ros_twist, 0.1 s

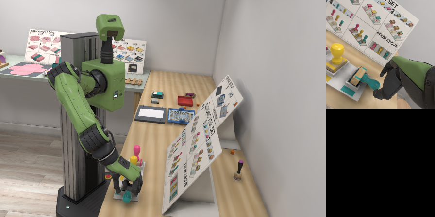R 556 -482 65, -2 3 -100, 89 46 0, 27, tips 15 18 124, 15 76 126, 6 43 74, -10 40 66. Base. Camera 975 -1087 675, -43 82 -39, 86 50 10

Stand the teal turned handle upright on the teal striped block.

twist: {linear: {x: -0.004, y: 0.003, z: -0.054}, angular: {x: -0.08, y: -0.06, z: 0.00}}
gripper: {position: 0.027}
thumb: {thumb_x: 0.000, thumb_y: 0.000, thumb_z: 0.000}
index: {index_x: 0.000, index_y: 0.000, index_z: 0.000}
middle: {middle_x: 0.000, middle_y: 0.000, middle_z: 0.000}
ring: {ring_x: 0.000, ring_y: 0.000, ring_z: 0.000}
cmd_vel: {linear: {x: 0.000, y: 0.000}, angular: {z: 0.00}}
